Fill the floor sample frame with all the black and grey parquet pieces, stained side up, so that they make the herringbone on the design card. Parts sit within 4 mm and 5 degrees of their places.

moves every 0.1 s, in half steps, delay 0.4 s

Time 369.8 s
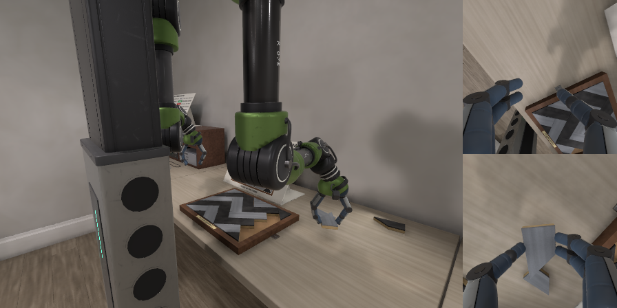C513 R580595416497600501403497524043t500470645i512530646m488530647e514527351 L452569509497600499600503508052t500535645i512466646m488466646e447526424

R481498509500542500500
R478498507502542500500
R478498507506542500500
R478498507510544497500
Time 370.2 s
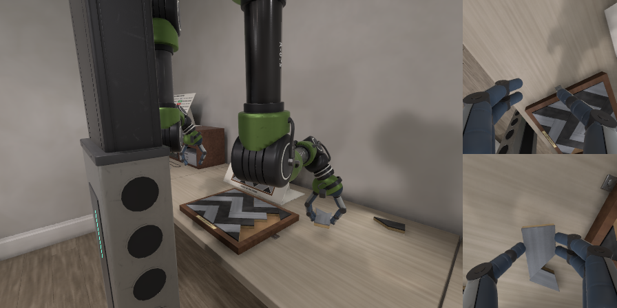C513 R576595418497600502413497549043t500470645i512530646m488530647e516527354 L452569509497600499600503508052t500535645i512466646m488466646e447526424

R478498505510544497500
R476500505510542497500
R476500505512542499500
R478500507512542499500
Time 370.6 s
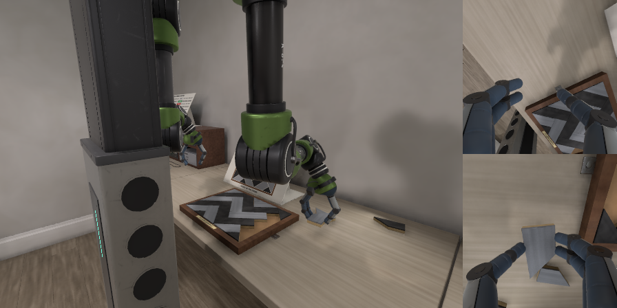C513 R572595420499600504428496570043t500470645i512530646m488530647e518527356 L452569509497600499600503508052t500535645i512466646m488466646e447526424

R478498507512542499500
R480498507512538499500
R484498503508526502500
R492498500504514502500
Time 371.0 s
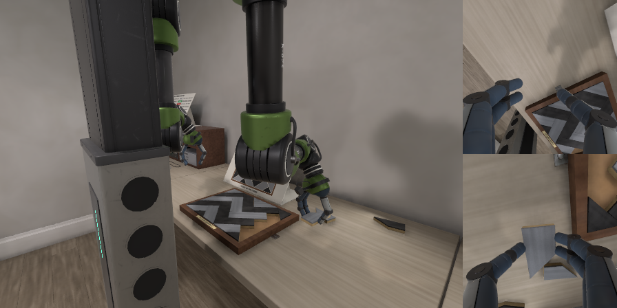C513 R569595422502599510449492586043t500470645i512530646m488530647e517527356 L452569509497600499600503508052t500535645i512466646m488466646e447526424

hold
hold
hold
R490498501506514500500
